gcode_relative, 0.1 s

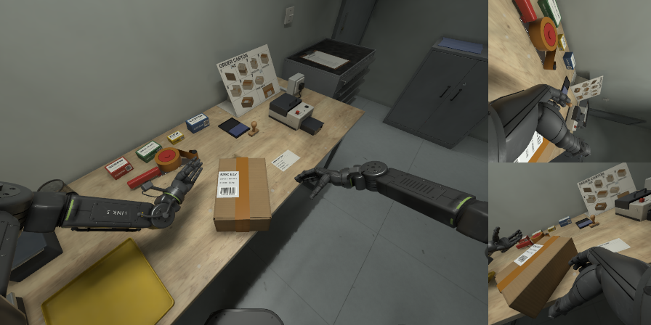R 499 -207 1017, -35 78 -51, 93 32 -15, 75, tips 12 -4 105, 18 83 106, 3 83 105, -10 84 102, -23 81 89. L 554 157 1084, 63 -65 43, -72 -28 63, 75, tips 12 5 104, 18 -83 105, 4 -83 106, -11 -83 102, -23 -80 90. Base. Head 0 49. Camera 133 -1 1560, 66 0 -75, 0 -100 0

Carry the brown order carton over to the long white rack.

T1 G91 G1 X3.5 Y5.6 Z-4.5 A2.0 B1.3 C-2.4 S75.0
T2 G91 G1 X-1.0 Y1.5 Z-3.8 A1.9 B-2.0 C-2.2 S74.6
